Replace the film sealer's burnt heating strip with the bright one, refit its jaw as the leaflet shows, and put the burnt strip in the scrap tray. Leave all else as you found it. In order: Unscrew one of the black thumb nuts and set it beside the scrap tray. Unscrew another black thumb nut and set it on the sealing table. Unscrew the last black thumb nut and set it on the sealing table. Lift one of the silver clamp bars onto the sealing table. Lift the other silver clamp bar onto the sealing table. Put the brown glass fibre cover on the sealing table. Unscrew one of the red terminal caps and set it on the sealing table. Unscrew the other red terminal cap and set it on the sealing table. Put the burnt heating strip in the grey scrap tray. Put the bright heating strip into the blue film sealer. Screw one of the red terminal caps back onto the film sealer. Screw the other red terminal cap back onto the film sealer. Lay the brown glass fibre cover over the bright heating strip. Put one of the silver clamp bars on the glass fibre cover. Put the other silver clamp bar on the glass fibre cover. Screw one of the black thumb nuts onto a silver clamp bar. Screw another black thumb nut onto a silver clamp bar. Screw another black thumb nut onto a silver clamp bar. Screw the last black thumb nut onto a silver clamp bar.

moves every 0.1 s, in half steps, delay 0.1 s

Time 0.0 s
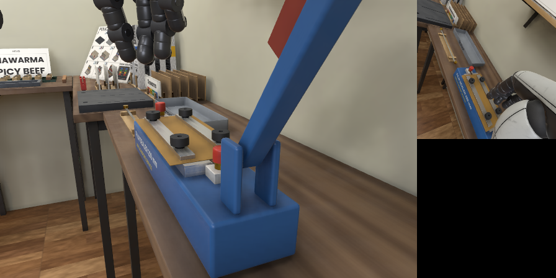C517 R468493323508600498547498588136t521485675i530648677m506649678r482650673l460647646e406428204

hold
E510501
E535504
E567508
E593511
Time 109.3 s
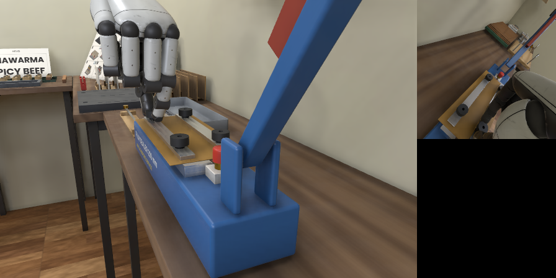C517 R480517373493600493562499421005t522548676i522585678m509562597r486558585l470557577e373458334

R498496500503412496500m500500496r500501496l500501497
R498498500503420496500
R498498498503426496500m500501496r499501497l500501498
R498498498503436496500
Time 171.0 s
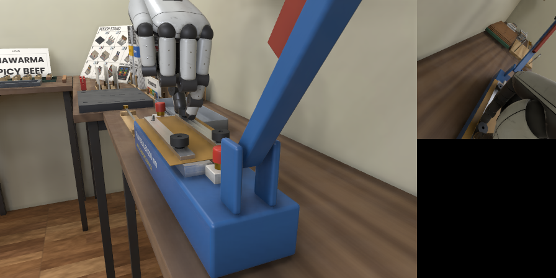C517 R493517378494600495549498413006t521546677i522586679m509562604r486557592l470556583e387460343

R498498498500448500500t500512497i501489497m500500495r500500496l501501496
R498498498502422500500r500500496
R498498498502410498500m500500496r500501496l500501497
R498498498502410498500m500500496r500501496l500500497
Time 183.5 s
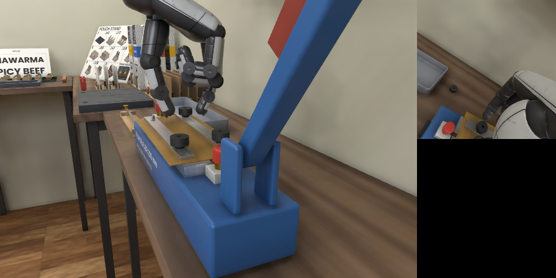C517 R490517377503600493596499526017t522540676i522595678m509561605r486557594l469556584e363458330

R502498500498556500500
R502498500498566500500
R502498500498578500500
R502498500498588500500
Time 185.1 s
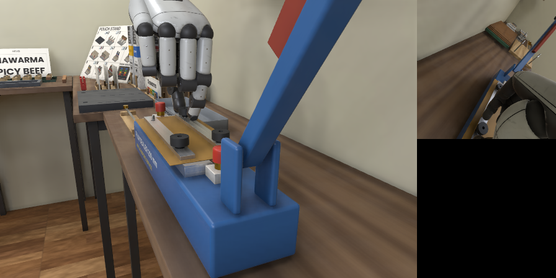C517 R493517378494600495549498413017t522540676i522595678m509561605r486557594l469556584e387460344

Rt500504500i500495500
Rt499505500i500495500
Rt499505500i500495500
Rt500505500i501494500
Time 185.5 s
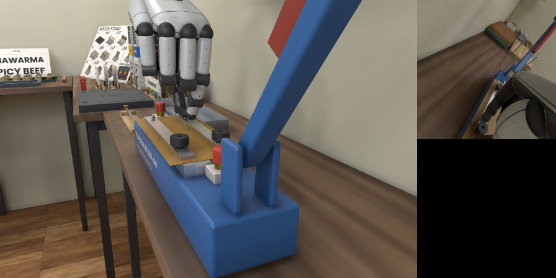C517 R493517378494600495549498413010t521544677i522589678m509562605r486557594l469556584e387460344

Rt500501500i500499500
Rt501504498i501496498m500500499r500500499
Rt501508497i501492497m500500496r500500496l501500497
Rt501511497i501490497m500499495l501501496
R498498498500490500500t501510498m500500495r500500496
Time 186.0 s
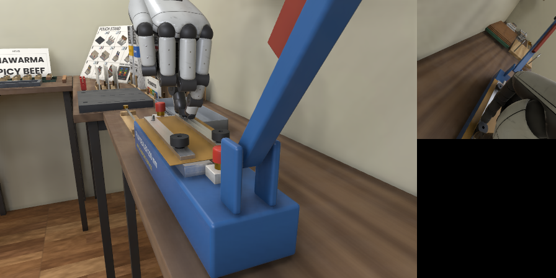C517 R492517378494600495549498413006t521547676i522586678m509562604r486557593l470556583e387460344

R498498498500470500500m500500495r500500496l501501496
R498498498500446500500m500500496r500501496
R498498498502422500500m500500496r500501496l500501497
R498498498502408498500m500500496r500501496l500501497
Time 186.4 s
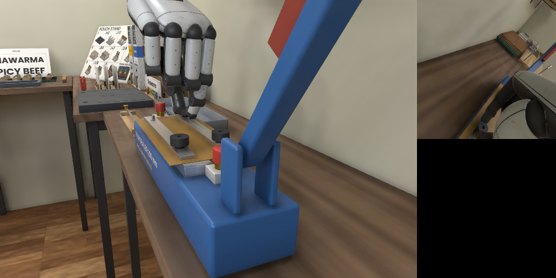C517 R492517378494600493561498421005t522547677i522585678m509562598r486557588l470557579e382459340

R498498498503408496500m500500496r500501496l500501497
R498498498503416496500m500500496r500501496l500501497
R498498498503426496500t500509497m500501496r500501497l500501497
R499498496502438498500
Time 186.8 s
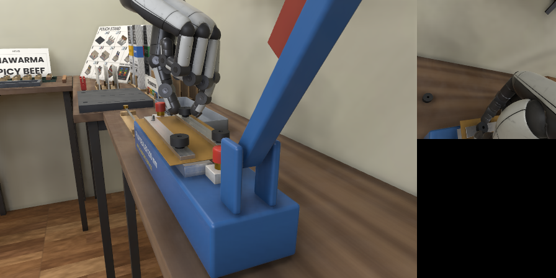C517 R491517378499600491598500482005t522547677i522585678m509562593r486558582l469559574e368458331

R499498496504442499500m500502498r499502498
R499498496504446499500
R499498496502446498500
R500498498502444498500
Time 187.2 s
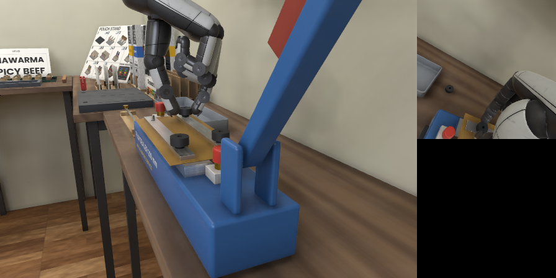C517 R490517378503600492596500527006t522548676i522586678m510564589r486560580l469559572e364458330

R500498498502444498500
R500498498502444498500
R500498498502444500500
R500498498502442502500
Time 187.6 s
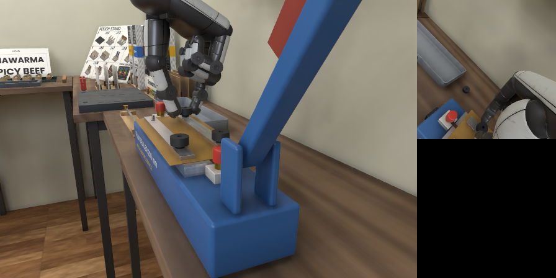C517 R489517377507600494577499564006t522548676i522585678m510564589r485560579l469559572e368458332

R500498498502438502500
R498498498502432502500
R498498498502428502500
R500498498502436502500
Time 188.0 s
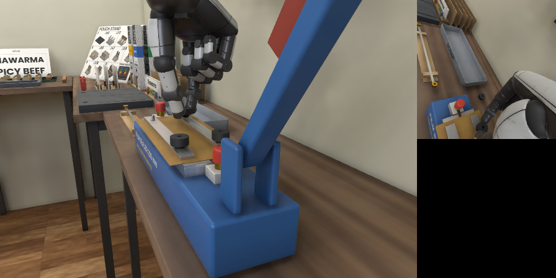C517 R489517376509600497540499592006t522548676i522586678m510564589r485560579l469559572e379458333

R501498496501446504500
R501498496501468504500
hold
hold
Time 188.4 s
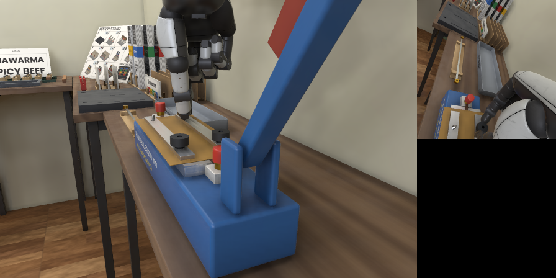C517 R490517375509600502502498600006t522548676i522586678m510564589r485560579l469559572e392460334

Rt499507499i501492498r500501500
Rt500503499i501497499
Rt500499500i500501500r500499500
Rr500499500
Rt500498500i500501500
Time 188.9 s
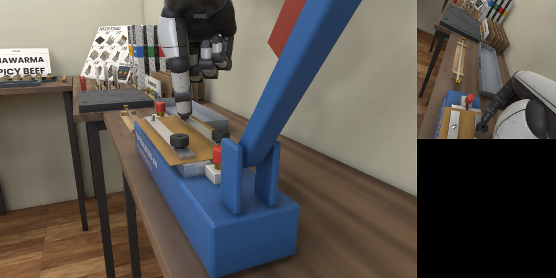C517 R490517375508600502502498600008t522547676i522588678m510564589r486559580l469559572e393461334

Rt500497500i500502500
Rt500495500i499505500m500499502r500500501l500499501
Rt500494500i499506499m500497505r500500505l501498505
Rm500496508r500499505l500498504
Ri500501500m499499509r500498509l501498508
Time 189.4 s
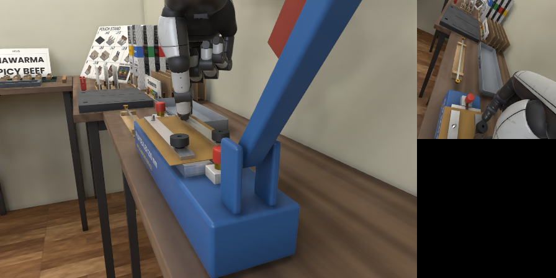C517 R490517375508600502502498600015t522542676i522593678m510563592r486559582l469558574e393461334

Rm499500506l500499505
Ri500499500r500499506l500500504
R498498500500502500500m500500503l501500502
R498498500500518500500m500500503r500500503l501500502
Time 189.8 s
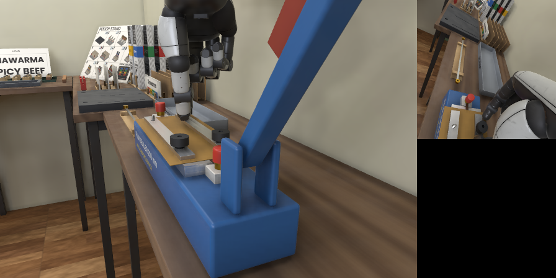C517 R490517375508600502502498600017t522540676i522595678m509561600r486557591l469556581e393461334

R498496500500538500500m500500503l501500502
R498496500500556498500m500501503l500499502
R498498500500568498500
R496496499500572498500
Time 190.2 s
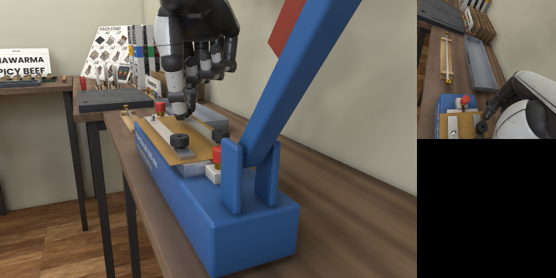C517 R490517375507600499527499596017t522539676i522594678m509561604r486557594l470556584e385459334

R496496497499566496500
R498496498499562496500
R498498498499560496500
R498498500499558496500
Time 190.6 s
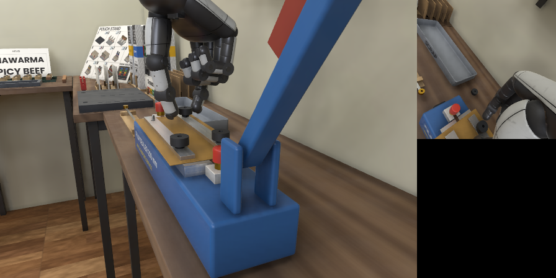C517 R489517376505600496570499571017t522539676i522594678m509561605r486557594l470555585e371458332

R498498502499554496500
R500496502498556498500
R500498500498554498500
R500498500498556498500
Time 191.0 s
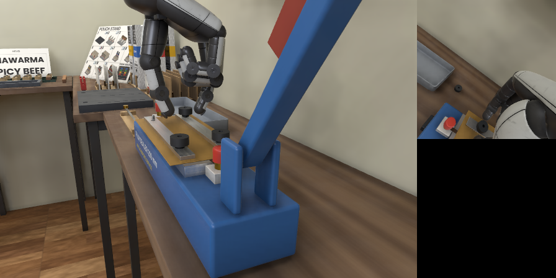C517 R489517377503600494593499536017t522539676i522594678m509561605r486557594l470555585e364458330

R500498500498556500500
R502498500498558500500
R502498500498566500500
R500498500498576500500
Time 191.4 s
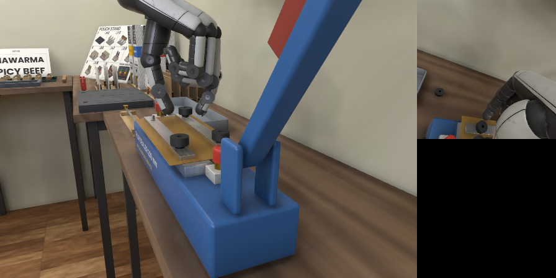C517 R490517378501600493600499494017t522539676i522594678m509561605r486557594l470555585e365458329

R500498500496586499500
R502500500496590501500
R502500500498586502500
R502500500498570502500
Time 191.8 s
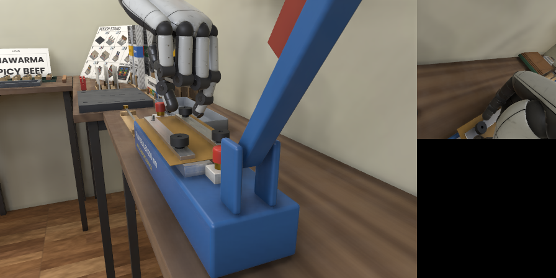C517 R491516378497600494578498437017t522539676i522594678m509561605r486557594l470555585e376458336

R500500500497550504500
R500500500497524504500
hold
hold
